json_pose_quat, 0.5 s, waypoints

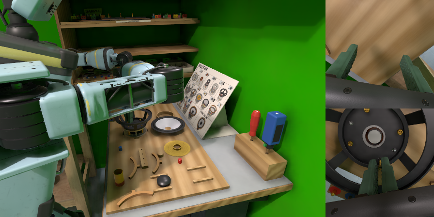R 386 73 96, 0 0 -100, 38 -92 0, 8. L 503 307 119, 0 0 -100, -99 -14 0, 72. Base. Camera 72 -657 505, 52 75 -42, 81 -58 -3
{"right": {"position": [0.386, 0.073, 0.096], "rotation": [0.002, -0.981, -0.194, 0.000], "gripper": 0.008}, "left": {"position": [0.503, 0.307, 0.119], "rotation": [0.001, -0.754, 0.657, -0.002], "gripper": 0.072}, "base": [0.000, 0.000, 0.000]}

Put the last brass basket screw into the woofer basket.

{"right": {"position": [0.386, 0.075, 0.082], "rotation": [-0.010, -0.981, -0.194, -0.006], "gripper": 0.000}}
